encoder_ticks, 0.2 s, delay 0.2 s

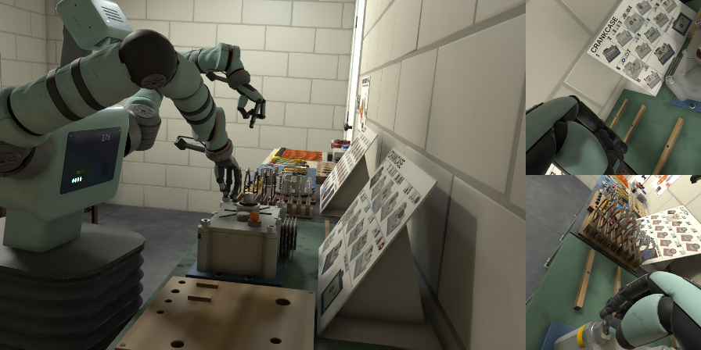R joints 129 25 -98 105 100 -35 47, 363 175 983, 0 1 -100, 25 97 1, 0, tips 13 43 99, 19 49 104, 3 51 105. L joints 73 134 -41 128 142 -70 34, 361 361 1141, 0 0 -100, -98 20 0, 0, tips 18 -37 67, 14 -40 105, 5 -37 62. Torso joints 200. Camera 741 -872 1241, -26 95 -18, 96 28 6
3513,2337,937,3240,3181,1655,2586,0,13,43,99,19,49,104,3,51,105,2884,3575,1586,3502,3658,1250,2436,0,18,-37,67,14,-40,105,5,-37,62,200

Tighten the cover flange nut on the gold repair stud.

3513,2335,936,3237,3188,1648,2582,26,13,19,104,18,57,106,3,57,105,2888,3579,1580,3502,3660,1252,2430,0,18,-37,67,14,-40,105,5,-37,62,200
